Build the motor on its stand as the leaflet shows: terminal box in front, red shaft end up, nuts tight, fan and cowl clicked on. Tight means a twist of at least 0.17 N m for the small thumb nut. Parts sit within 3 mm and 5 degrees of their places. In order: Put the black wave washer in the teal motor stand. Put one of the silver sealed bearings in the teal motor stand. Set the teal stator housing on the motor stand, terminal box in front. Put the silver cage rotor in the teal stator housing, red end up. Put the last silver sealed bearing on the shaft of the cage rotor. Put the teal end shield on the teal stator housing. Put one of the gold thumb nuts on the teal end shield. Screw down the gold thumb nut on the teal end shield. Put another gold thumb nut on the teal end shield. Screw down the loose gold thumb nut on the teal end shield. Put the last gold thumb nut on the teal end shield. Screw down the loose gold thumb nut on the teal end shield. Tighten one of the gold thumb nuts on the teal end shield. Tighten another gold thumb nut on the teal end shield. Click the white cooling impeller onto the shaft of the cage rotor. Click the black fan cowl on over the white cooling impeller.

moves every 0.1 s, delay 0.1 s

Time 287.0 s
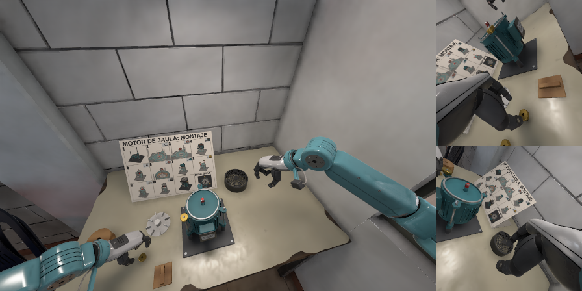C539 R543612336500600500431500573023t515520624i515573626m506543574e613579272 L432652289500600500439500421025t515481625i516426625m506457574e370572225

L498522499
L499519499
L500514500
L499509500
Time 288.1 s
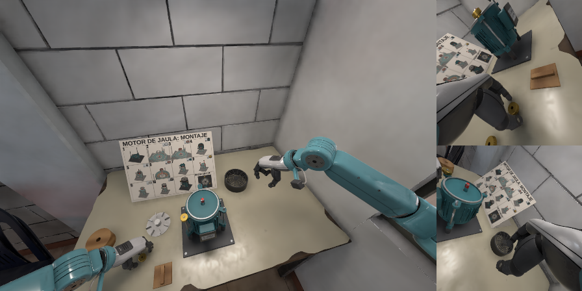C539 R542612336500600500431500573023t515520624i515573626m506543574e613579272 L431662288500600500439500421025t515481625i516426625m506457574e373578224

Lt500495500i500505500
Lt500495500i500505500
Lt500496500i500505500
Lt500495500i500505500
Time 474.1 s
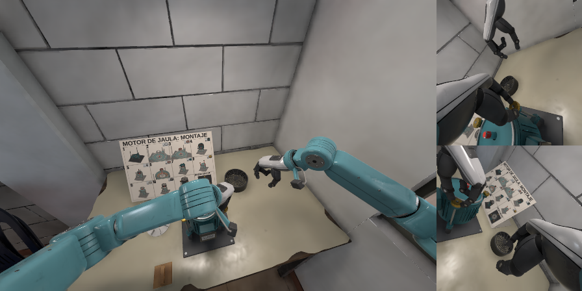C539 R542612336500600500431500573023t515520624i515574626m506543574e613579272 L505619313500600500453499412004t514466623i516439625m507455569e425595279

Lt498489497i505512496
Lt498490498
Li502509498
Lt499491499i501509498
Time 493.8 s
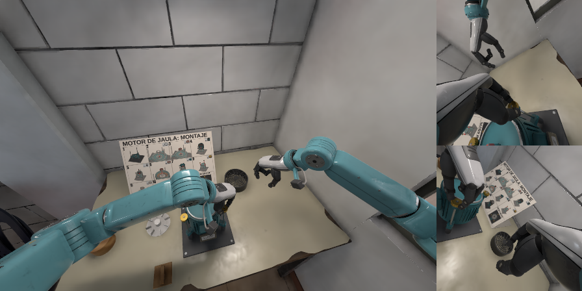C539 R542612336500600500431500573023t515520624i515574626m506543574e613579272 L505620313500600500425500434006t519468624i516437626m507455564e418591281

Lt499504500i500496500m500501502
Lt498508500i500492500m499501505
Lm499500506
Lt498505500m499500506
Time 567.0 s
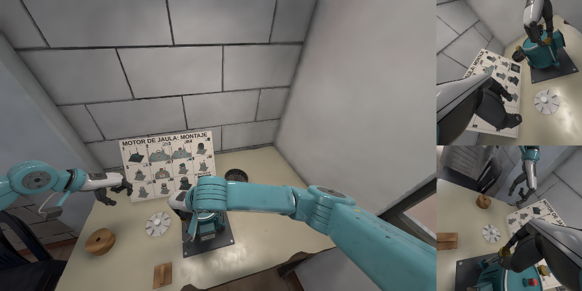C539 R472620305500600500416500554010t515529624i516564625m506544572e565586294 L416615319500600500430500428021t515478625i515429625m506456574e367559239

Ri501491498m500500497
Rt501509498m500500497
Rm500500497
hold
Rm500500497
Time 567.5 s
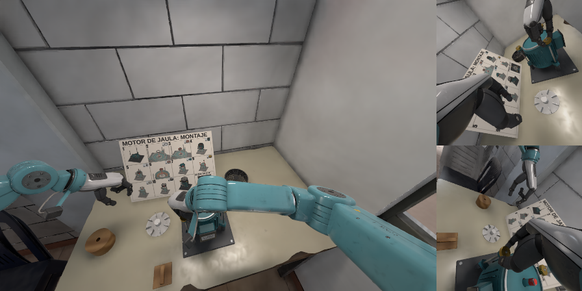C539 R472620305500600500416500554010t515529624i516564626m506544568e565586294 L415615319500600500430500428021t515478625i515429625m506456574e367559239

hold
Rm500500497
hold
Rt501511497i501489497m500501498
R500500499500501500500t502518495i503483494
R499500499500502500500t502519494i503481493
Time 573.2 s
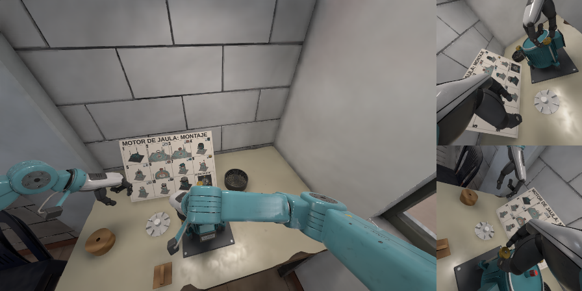C539 R472619305500600500431500573017t516525624i515570625m506543574e561589292 L415615319500600500430500428021t515478625i515429625m506456574e367559239

hold
R500500499
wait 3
Rt499503501i500496501
hold
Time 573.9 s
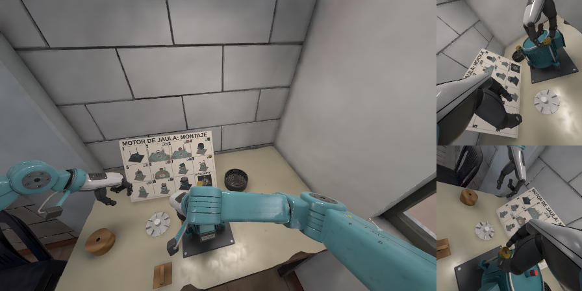C539 R472619305500600500431500573017t516525624i515570625m506543574e560589292 L415615319500600500430500428021t515478625i515429625m506456574e367559239

Rt500504500i500495500
Rt500505500i500493500
Rt500505500i500493500
Rt500501500i500497499
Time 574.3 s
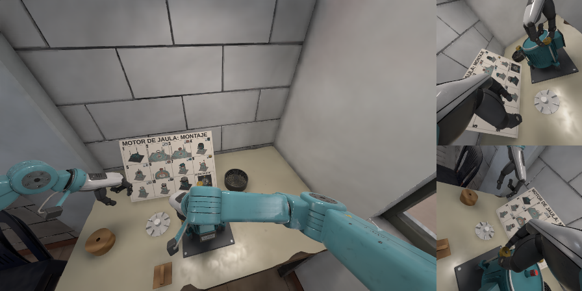C539 R472619305500600500431500573011t515528625i515565626m506543574e560589292 L415615319500600500430500428021t515478625i515429625m506456574e367559239

R500501500500500499500t500504499i501494498m500500499
R500501500t501509497i502491496m501500497
hold
Rt501510497i501490497m500500497
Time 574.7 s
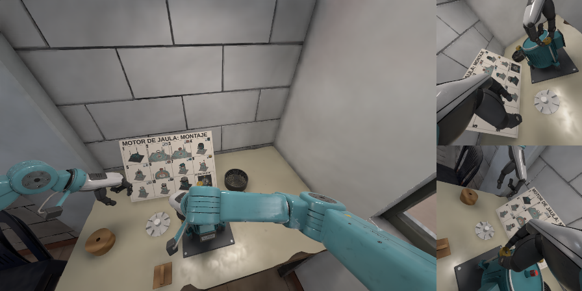C539 R472619305501600500431500573009t515529624i516564625m506543572e560589292 L415615319500600500430500428021t515478625i515429625m506456574e367559239

Rm500500497
Rm500500497
Rm500500497
hold
Rm500500497
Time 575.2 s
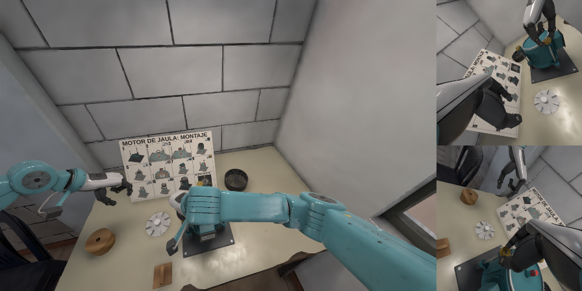C539 R472619305501600500431500573009t515530624i515564625m507544567e560589292 L415615319500600500430500428021t515478625i515429625m506456574e367559239

hold
Rm500500497
hold
hold
Rm500501499
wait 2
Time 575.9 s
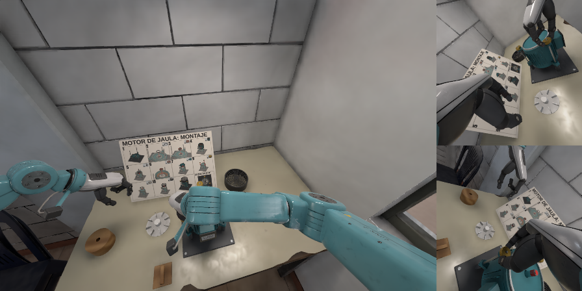C539 R472619305501600500431500573010t515530624i515564625m507545563e560589292 L415615319500600500430500428021t515478625i515429625m506456574e367559239

hold
Rt501504499i501496499m500500501
Rt500496500i500504500m500500502
Rt498495500i501505500m500500503
Rt493497500i506503500m500500503
Rt488502500i512498500
Rt486506500i514494500m500500502
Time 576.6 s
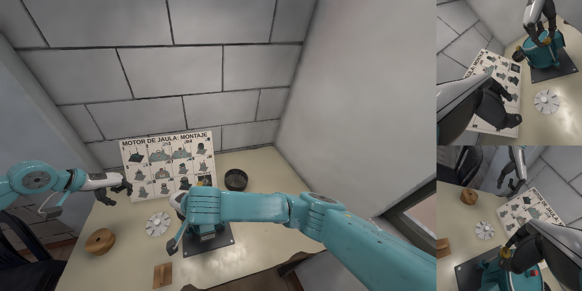C539 R472619305501600500431500573016t513525624i517568625m507544566e560589292 L415615319500600500430500428021t515478625i515429625m506456574e367559239

Rt490508500i509493500
Rt498509500i502492499m500500502
Rt506511499i496490498
Rt509511499i494489497
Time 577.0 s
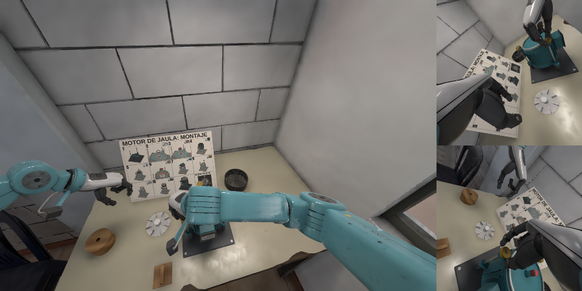C539 R472619305501600500431500573005t499533624i530561625m507544568e560589292 L415615319500600500430500428021t515478625i515429625m506456574e367559239

Rt509506499i495493498
Rt509505499
Rt510505499i495494498m500500501
Rt509505499i496497498
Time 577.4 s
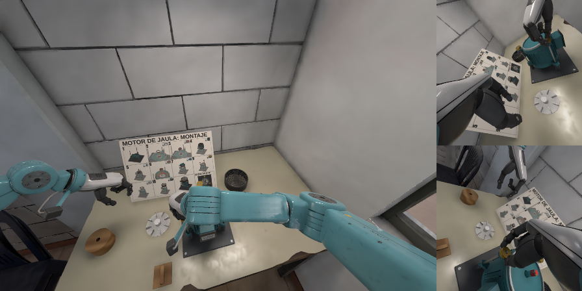C539 R472619305500600500431500573000t504536624i526556624m507544569e560589292 L415615319500600500430500428021t515478625i515429625m506456574e367559239

Rt508505498i495497498
Rt508506498i495497498
Rt508507497i495496498
Rt507508497i496496498
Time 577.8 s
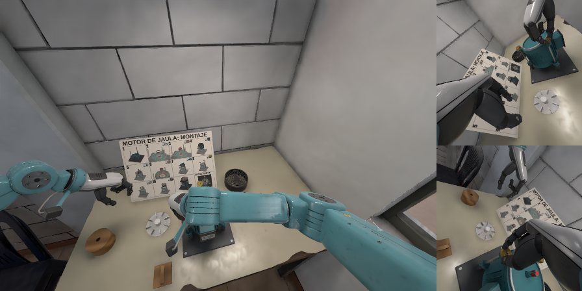C539 R471619304500600500431500572003t511533624i521558624m507544570e560589292 L415615319500600500430500428021t515478625i515429625m506456574e367559239

hold
Rt500496500i497505501
Rt499493500i498507501
Rt499493500i499507500
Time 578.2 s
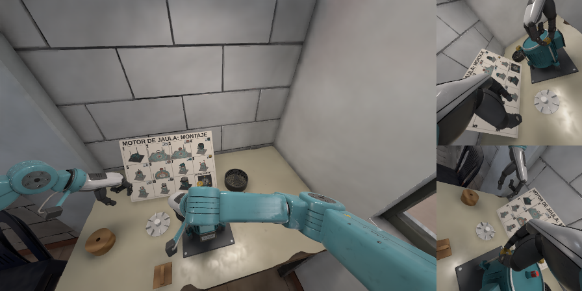C539 R471619305500600500431500572006t516532624i517562625m507544570e560589292 L416615319500600500430500428021t515478625i515429625m506456574e367559239

Rt495496500i504503500
Rt489500500i509499500
Rt485505500i513495500
Rt487507500i511493500
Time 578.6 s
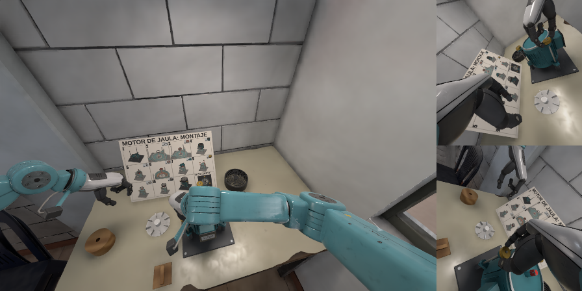C539 R472619305501600500431500573016t511525624i520568625m507544570e560589292 L415615319500600500430500428021t515478625i515429625m506456574e367559239

Rt495508500i505493500
Rt503510500i498491499
Rt508511499i494489497
Rt510507500i495492498
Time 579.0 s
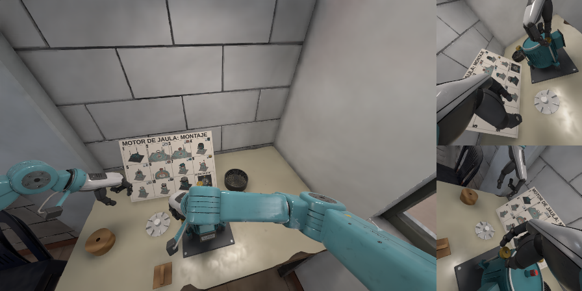C539 R472619305501600500431500573002t501534624i529559625m507544570e560589292 L415615319500600500430500428021t515478625i515429625m506456574e367559239

hold
Rt509506499i496494498
Rt510506498i495494497
Rt511506498i494494497
Rt512506498i493494497
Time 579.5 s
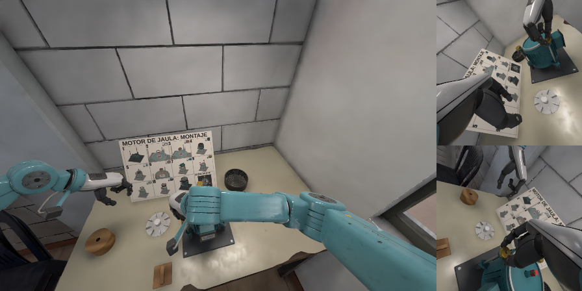C539 R472619305501600500431500572002t503535624i526559625m507544570e560589292 L415615319500600500430500428021t515478625i515429625m506456574e367559239

Rt514506498i494493497
Rt514507498i494492497
Rt513508498
Rt509497501i496501500
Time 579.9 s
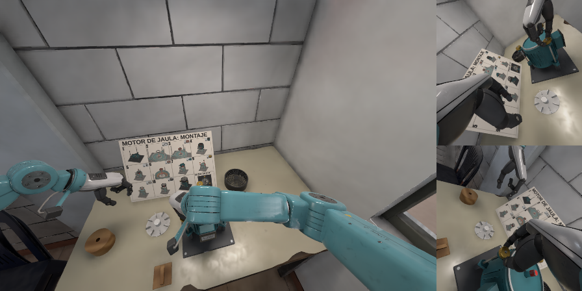C539 R472619305501600501431500573006t506533623i519563625m507544570e560589292 L415615319500600500430500428021t515478625i515429625m506456574e367559239

Rt508494501i499504500
Rt507492501i499506500
Rt501496500i502504500
Rt493499500i507501500
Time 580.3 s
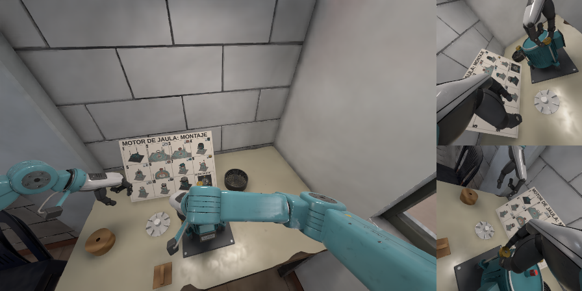C539 R472619305501600501431500573013t514527624i515566625m507545570e560589292 L415615319500600500430500428021t515478625i515429625m506456574e367559239

Rt488504500i513496500
Rt486507500i513493500
Rt492508500i508493500
Rt500509500i501492499
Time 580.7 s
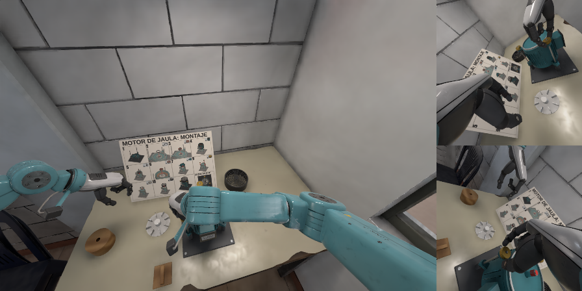C539 R472619305501600500431500573011t503528624i528565626m507545570e560589292 L415615319500600500430500428021t515478625i515429625m506456574e367559239

Rt507511499i496490498
Rt509510499i494489497
Rt509506500i495493498
Rt509505499
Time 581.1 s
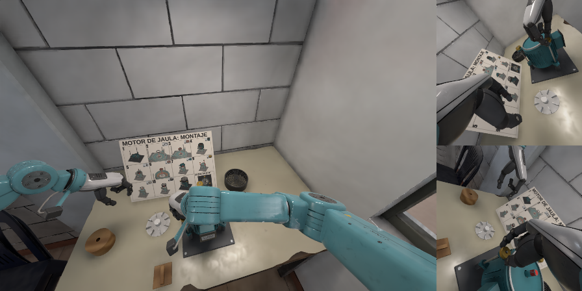C539 R472619305501600500431500573000t502536624i528558625m507545570e560589292 L415615319500600500430500428021t515478625i515429625m506456574e367559239

Rt510505499i495494497
Rt510506498i494494497
Rt512506498i494494497
Rt513506498i494493497
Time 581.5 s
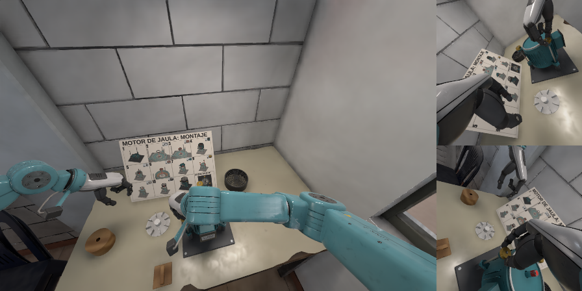C539 R472619305500600500431500572003t502534623i524560625m507545570e560589292 L415615319500600500430500428021t515478625i515429625m506456574e367559239

Rt514507498i494492497
Rt513508498i495491497
Rt513508498i497491497
Rt509505499i500494498
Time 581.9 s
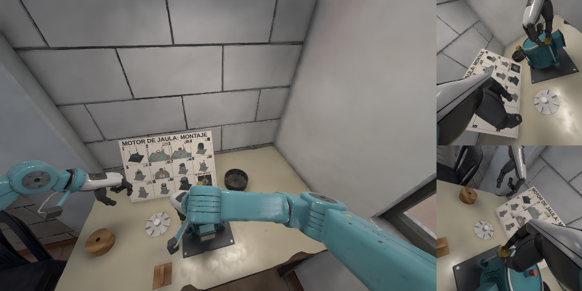C539 R472620306501600501431500573005t507533623i516562625m507545570e560589292 L416615319500600500430500428021t515478625i515429625m506456574e367559239

Rt508498500i500501499
Rt507492501i499506500
hold
hold
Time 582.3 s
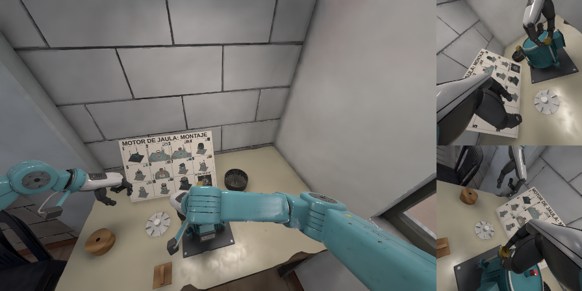C539 R472619305501600501431500573013t513527624i515566625m507545570e560589292 L415615319500600500430500428021t515478625i515429625m506456574e367559239

hold
Ri500501500
Ri500499500
Ri500501500m500500502
Rm499499504
Ri500501500
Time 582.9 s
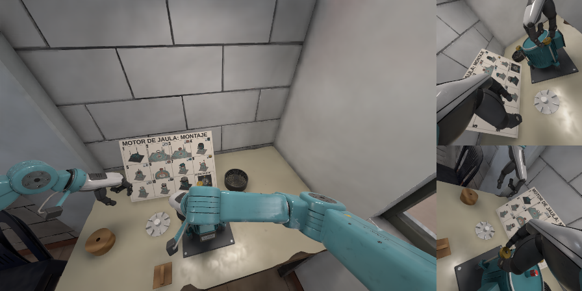C539 R472619305501600500431500573016t515525624i515569625m507544571e560589292 L415615319500600500430500428021t515478625i515429625m506456574e367559239

Rt500495500i500504500
R500499500m500500501
R500498500
R500497500
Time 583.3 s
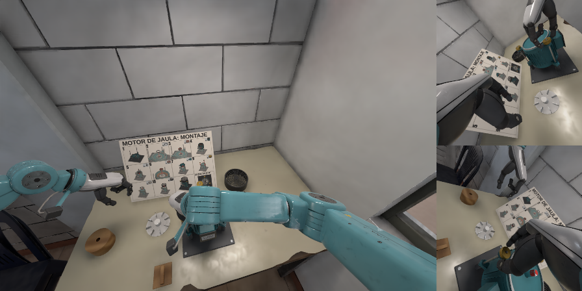C539 R472619305501600500431500573022t515521624i515572625m506543574e560589292 L415615319500600500430500428021t515478625i515429625m506456574e367559239

R500495500
R500491500
R500484500e498491507
R499475500
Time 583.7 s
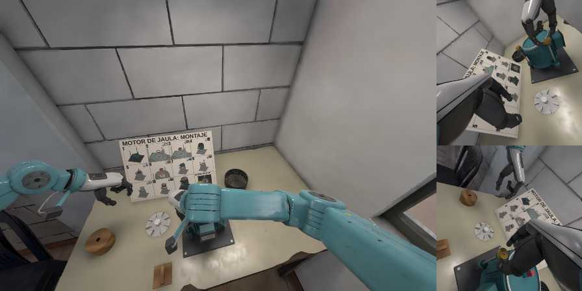C539 R472616305501600500431500573023t515520624i515573625m506543574e560588293 L415615319500600500430500428021t515478625i515429625m506456574e367559239

R500471500
R500477500
R500486500
hold
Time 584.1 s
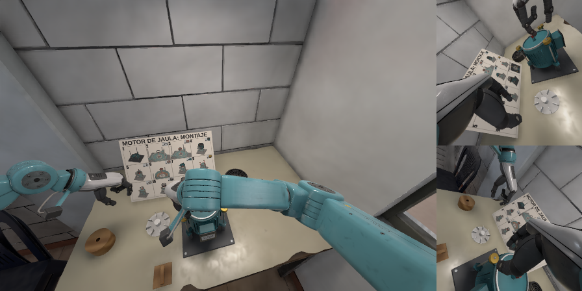C539 R472606305500600501431500573023t515520624i515573625m506544574e558583296 L416615319500600500430500428021t515478625i515429625m506456574e367559239

hold
hold
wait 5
R505500502500501500500 L504506500500499500500
R513500506500503500500 L509513500500498500500
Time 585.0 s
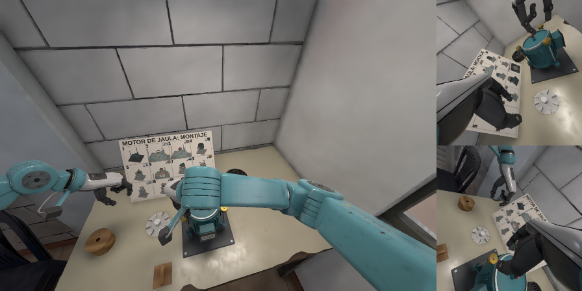C539 R472605305501600500431500573023t515520624i515573625m506544574e557582296 L415615319500600500430500428021t515478625i515429625m506456574e367559239

R524500511500506500500 L518524499500496500500
R535501514500509500500 L525534498500494500500
R542501518500511500500 L529539498500493500500
R546500520500512500500 L529539498500493500500
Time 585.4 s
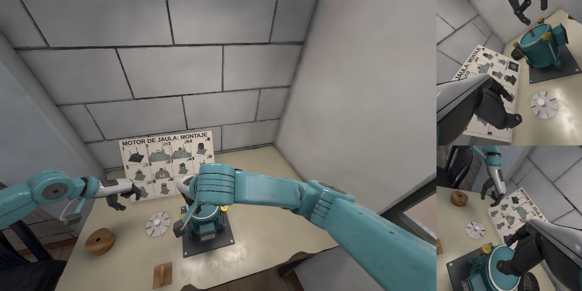C539 R481605309500600500437500578023t515520624i515573625m506543574e565583296 L422625319500600499435499424021t515478625i515429625m506456574e369565241

R548500521500513500500 L525534499500493500500
R548502521500513500500e540496491 L520528500501494500500
R547506521500512499500 L514519500
R546510520500512499500 L509512499500498500500
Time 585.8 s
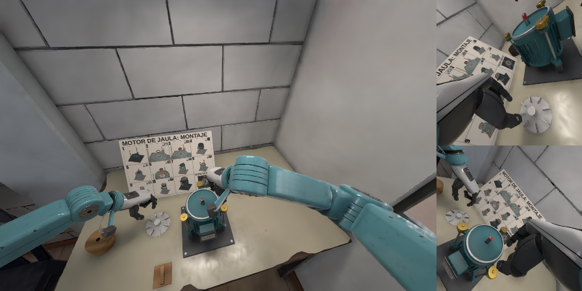C539 R501606318500600500453500588023t515520624i515573625m506543574e582583292 L433639318500600500442500418021t515478625i515429625m506456574e375578243

R545517519500512500500 L504505500
R544523519500511500500
R540529518500510500500
R537532516500510500500
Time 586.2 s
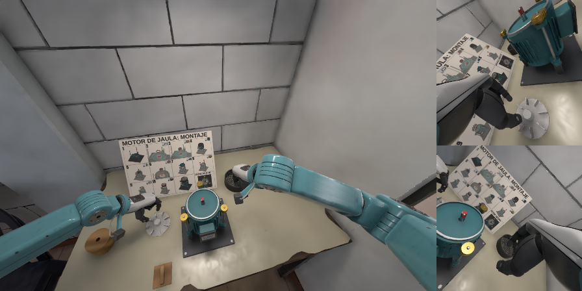C539 R520612326500600500468500595023t515520624i515573625m506544574e597583284 L435642318500600500444500417021t515478625i515429625m506456574e377580244

R534533515500509500500
R532530514500508500500
R527525511500507500500e512499488
R521520509501505500500
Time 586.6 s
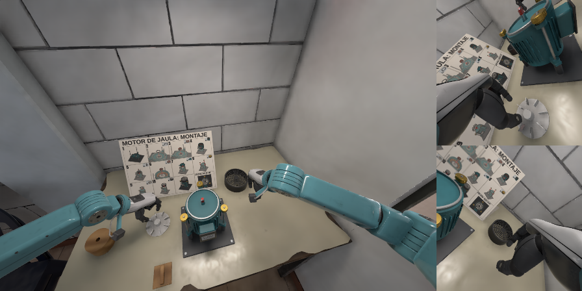C539 R535625333500600500481500598023t515520624i515573625m506544574e606585276 L435642318500600500444500417021t515478625i515429625m506456574e377580244

R514513506501503499500
R508508503500502499500
R504504501
R501501501500501500500
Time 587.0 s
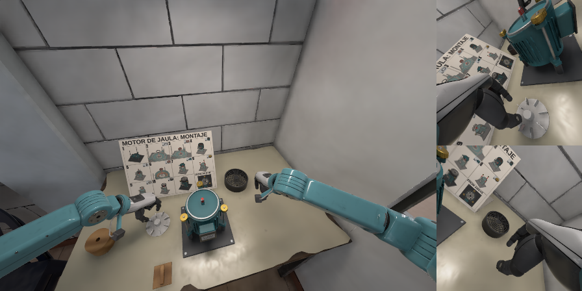C539 R542632336501600500487500599023t515520624i515573625m506544574e608584273 L435642318500600500444500417021t515478625i515429625m506456574e376580244

hold
hold
R500500500
L500504500500501500500
L500510500500502500500
